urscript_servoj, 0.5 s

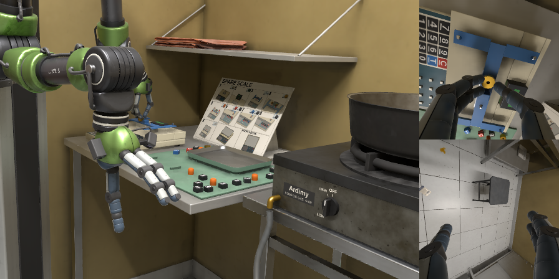R joints 35 -22 118 0 -100 0, 335 -397 148, 48 -34 -81, 66 -47 59, 126, tips 0 -75 146, 12 74 147, -12 74 147. L joints 97 12 78 29 -62 130, 62 728 112, 0 -1 -100, 57 82 -1, 15, tips 0 16 145, 12 -16 146, -12 -15 146. Torso joints 844. Base. Camera 498 -1076 423, -8 97 -21, 99 9 5
servoj([0.6075, -0.3886, 2.0583, 0.0021, -1.7427, 0.0074]) # right
rq_move(0) # right
set_thumb([0.000, -0.075, 0.146]) # right
set_index([0.012, 0.074, 0.147]) # right
set_middle([-0.012, 0.074, 0.147]) # right
servoj([1.6986, 0.2021, 1.3636, 0.5088, -1.0791, 2.2712]) # left
rq_move(224) # left
set_thumb([0.000, 0.016, 0.145]) # left
set_index([0.012, -0.016, 0.146]) # left
set_middle([-0.012, -0.015, 0.146]) # left
set_torso([0.844])
set_base([0.000, 0.000, 0.0000])

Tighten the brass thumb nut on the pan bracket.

servoj([0.6060, -0.3889, 2.0587, 0.0019, -1.7426, 0.0086]) # right
servoj([1.7420, 0.3875, 1.0903, 0.6797, -1.6143, 1.3647]) # left
rq_move(251) # left
set_thumb([0.000, 0.007, 0.142]) # left
set_index([0.012, -0.010, 0.145]) # left
set_middle([-0.012, -0.007, 0.145]) # left
set_base([0.000, 0.000, -0.0002])
